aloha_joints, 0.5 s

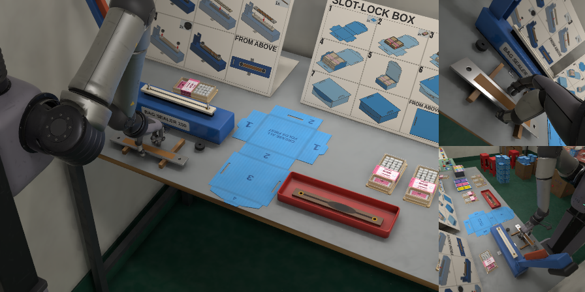R joints 125 -1 16 132 26 47 -15, 401 -79 18, 0 0 -100, 100 -8 0, 42, tips 13 12 104, 20 67 105, 5 67 105, -8 34 55. Torso joints 772. Camera -685 -938 1239, 64 39 -67, 49 -87 -3
[2.178, -0.021, 0.280, 2.297, 0.461, 0.820, -0.257, 0.53, 0.013, 0.012, 0.104, 0.020, 0.067, 0.105, 0.005, 0.067, 0.105, -0.008, 0.034, 0.055, 0.772]

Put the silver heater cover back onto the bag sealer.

[2.195, 0.012, 0.256, 2.338, 0.332, 0.816, -0.278, 0.56, 0.012, 0.009, 0.105, 0.020, 0.068, 0.105, 0.005, 0.068, 0.106, -0.008, 0.034, 0.056, 0.772]
